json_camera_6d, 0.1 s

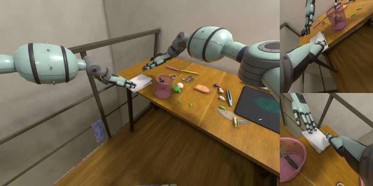R 110 -106 658, 0 83 56, -89 -26 39, 27, tips 55 104 74, 26 139 102, 4 153 102, -17 141 102. L -102 11 591, -1 79 61, -70 43 -57, 23, tips 55 -104 74, 27 -143 97, 6 -141 114, -18 -145 97. Camera 1125, 0 -78 -63
{"right": {"position": [0.110, -0.106, 0.658], "rotation": [-0.465, 0.499, -0.731, -0.885, -0.258, 0.387], "gripper": 0.027, "thumb": [0.055, 0.104, 0.074], "index": [0.026, 0.139, 0.102], "middle": [0.004, 0.153, 0.102], "ring": [-0.017, 0.141, 0.102]}, "left": {"position": [-0.102, 0.011, 0.591], "rotation": [0.716, 0.435, -0.546, -0.698, 0.432, -0.572], "gripper": 0.023, "thumb": [0.055, -0.104, 0.074], "index": [0.027, -0.143, 0.097], "middle": [0.006, -0.141, 0.114], "ring": [-0.018, -0.145, 0.097]}}

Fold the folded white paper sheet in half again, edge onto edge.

{"right": {"position": [0.110, -0.106, 0.658], "rotation": [-0.464, 0.498, -0.732, -0.886, -0.257, 0.386], "gripper": 0.027, "thumb": [0.056, 0.104, 0.074], "index": [0.025, 0.139, 0.103], "middle": [0.004, 0.153, 0.102], "ring": [-0.017, 0.141, 0.102]}, "left": {"position": [-0.109, -0.002, 0.584], "rotation": [0.762, 0.408, -0.503, -0.647, 0.451, -0.615], "gripper": 0.024, "thumb": [0.056, -0.104, 0.075], "index": [0.027, -0.143, 0.097], "middle": [0.005, -0.144, 0.111], "ring": [-0.019, -0.144, 0.098]}}
